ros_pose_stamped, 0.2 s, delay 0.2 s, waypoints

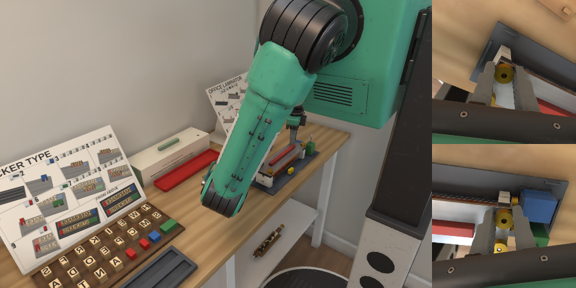R 342 -284 88, 0 -1 -100, 31 -95 1, 21. L 340 -34 90, 0 0 -100, 31 -95 0, 22. Base. Camera -172 723 694, 61 -63 -49, -74 -67 -5
right_pose: {position: {x: 0.3419, y: -0.2836, z: 0.0882}, orientation: {x: 0.987, y: 0.158, z: 0.000, w: 0.003}}
right_gripper: {position: 0.0211}
left_pose: {position: {x: 0.3399, y: -0.0339, z: 0.0896}, orientation: {x: 0.987, y: 0.158, z: -0.003, w: 0.001}}
left_gripper: {position: 0.0225}
base: {forward: 0.0000, left: 0.0000, turn_left: 0.000}

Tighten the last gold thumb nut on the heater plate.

right_pose: {position: {x: 0.3419, y: -0.2839, z: 0.0883}, orientation: {x: 0.988, y: 0.156, z: 0.001, w: 0.003}}
right_gripper: {position: 0.0189}
left_pose: {position: {x: 0.3406, y: -0.0339, z: 0.0894}, orientation: {x: 0.988, y: 0.152, z: 0.000, w: 0.001}}
left_gripper: {position: 0.0197}
base: {forward: 0.0001, left: -0.0007, turn_left: 0.001}
